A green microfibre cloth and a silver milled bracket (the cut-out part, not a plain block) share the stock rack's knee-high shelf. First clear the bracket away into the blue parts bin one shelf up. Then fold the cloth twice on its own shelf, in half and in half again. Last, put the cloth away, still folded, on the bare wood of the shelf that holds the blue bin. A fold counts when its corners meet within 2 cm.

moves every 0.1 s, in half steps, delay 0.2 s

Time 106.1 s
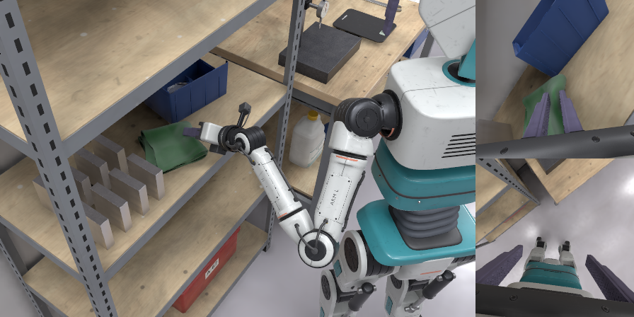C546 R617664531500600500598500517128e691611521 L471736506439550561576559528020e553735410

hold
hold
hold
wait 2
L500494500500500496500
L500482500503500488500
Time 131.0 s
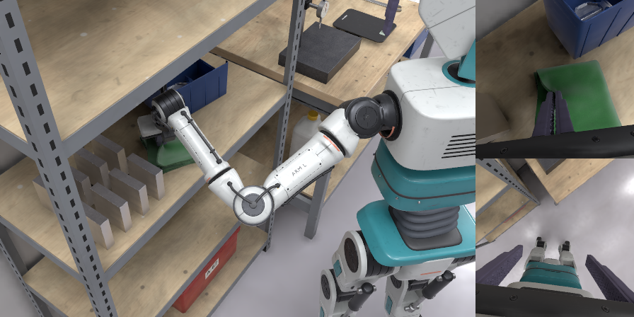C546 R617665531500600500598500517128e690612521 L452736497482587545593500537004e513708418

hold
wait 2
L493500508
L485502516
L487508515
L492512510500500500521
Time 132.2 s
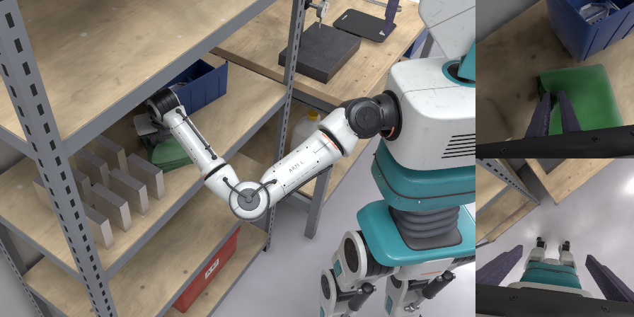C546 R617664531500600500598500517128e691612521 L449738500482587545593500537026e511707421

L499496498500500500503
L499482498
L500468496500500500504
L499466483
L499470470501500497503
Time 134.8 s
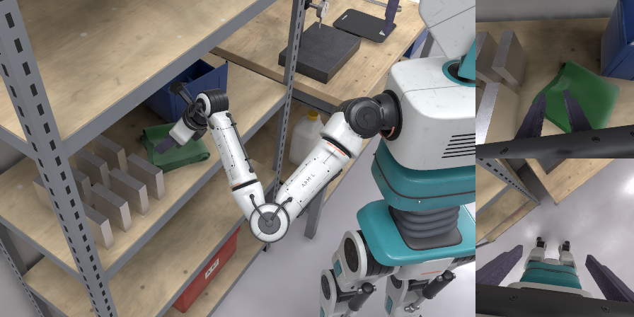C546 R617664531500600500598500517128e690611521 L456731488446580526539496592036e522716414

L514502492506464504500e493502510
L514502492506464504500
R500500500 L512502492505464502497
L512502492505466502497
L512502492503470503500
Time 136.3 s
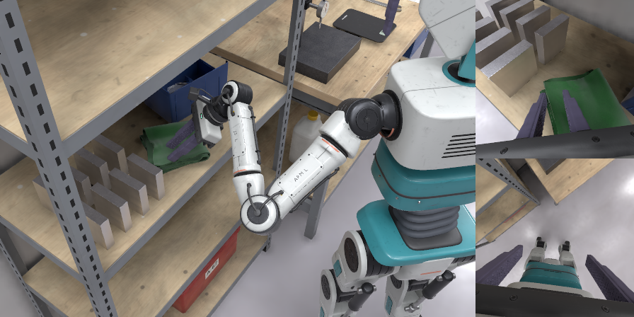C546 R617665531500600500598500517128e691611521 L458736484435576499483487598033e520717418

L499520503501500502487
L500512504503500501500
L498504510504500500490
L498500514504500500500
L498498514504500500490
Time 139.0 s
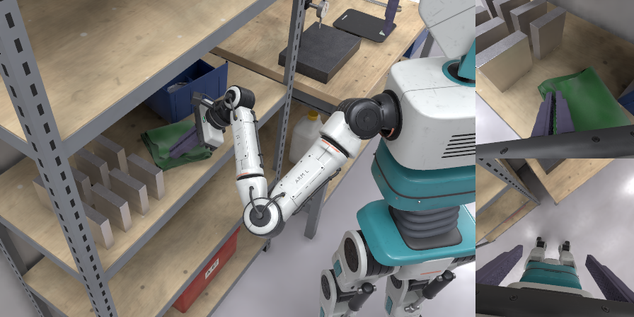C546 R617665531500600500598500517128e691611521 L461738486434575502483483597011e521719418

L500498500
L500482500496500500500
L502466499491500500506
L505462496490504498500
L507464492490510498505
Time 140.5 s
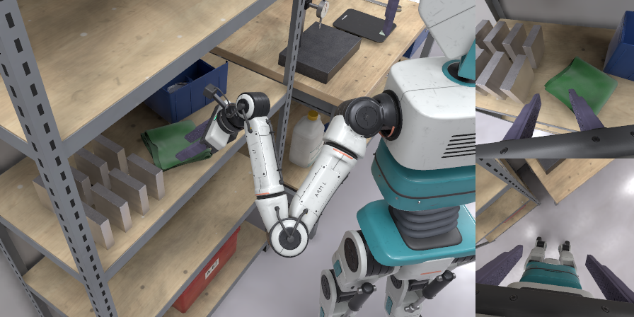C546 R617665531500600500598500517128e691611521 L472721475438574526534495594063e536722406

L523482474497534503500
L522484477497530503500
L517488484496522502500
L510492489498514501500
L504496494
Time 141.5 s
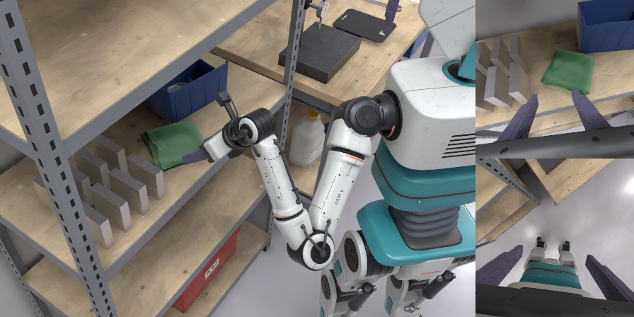C546 R617665531500600500598500517128e691611521 L479716468448574543565500576069e546724402

hold
hold
hold
hold
hold
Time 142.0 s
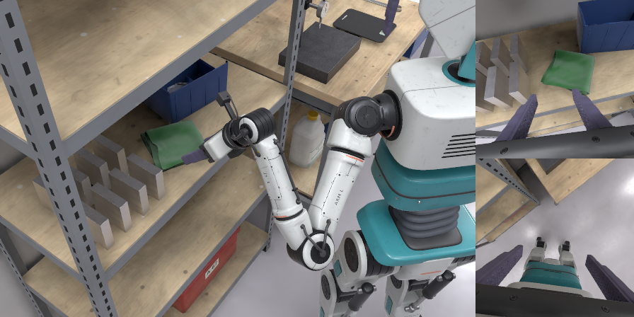C546 R617665531500600500598500517128e691611521 L479716468448574543564500576071e546724402

hold
hold
hold
hold
hold
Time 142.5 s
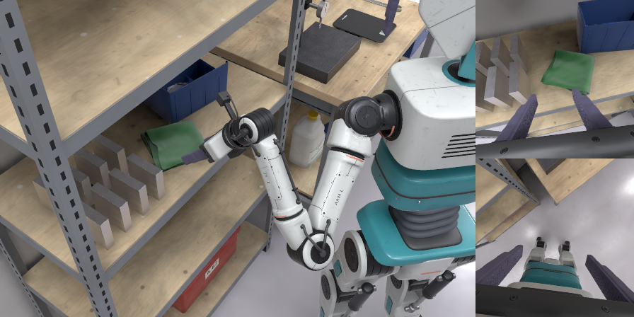C546 R617665531500600500598500517128e691611521 L479716468448574543564500576071e546724402

done
